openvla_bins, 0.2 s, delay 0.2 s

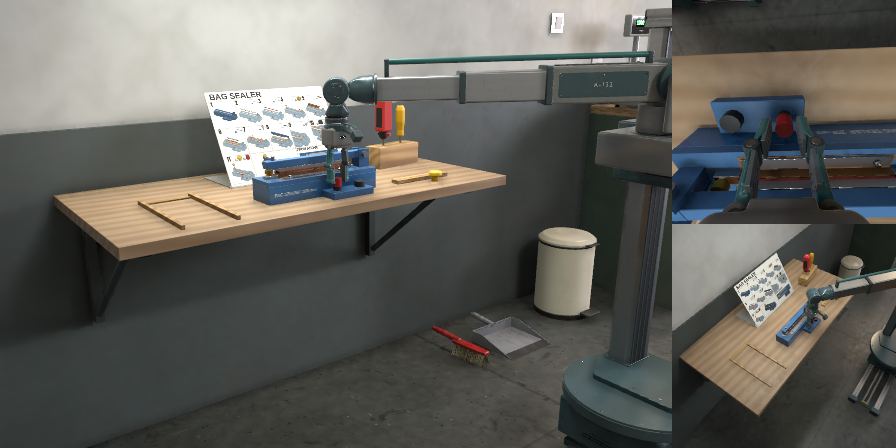R 4 -128 1733, 1 96 28, -82 17 -55, 32. Base. Camera 1227, -1 -96 -27

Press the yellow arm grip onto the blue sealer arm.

153 112 142 128 128 128 140 128 128 128
